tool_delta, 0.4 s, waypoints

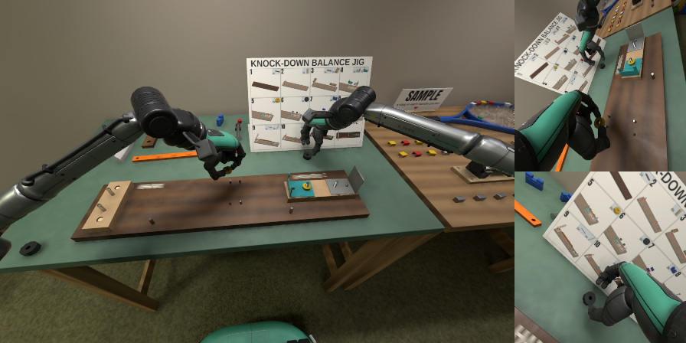R 181 381 488, 0 100 0, -26 0 97, 43, tips 15 18 124, 23 76 125, 6 76 125, -10 41 66, -21 39 59. L -70 335 320, 0 100 0, -70 0 -71, 8, tips 18 -30 107, 18 -62 108, 6 -44 64, -10 -42 58, -21 -42 52. Base. Head -5 38. Camera 434, 1 72 70, 100 -1 0

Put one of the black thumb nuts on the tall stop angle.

R501499533500500500495t499502500i500499500m500498500r500499501l500500500 L500500500500500500492t500498498i501506497m500500500r500500500l501501501 B500500500
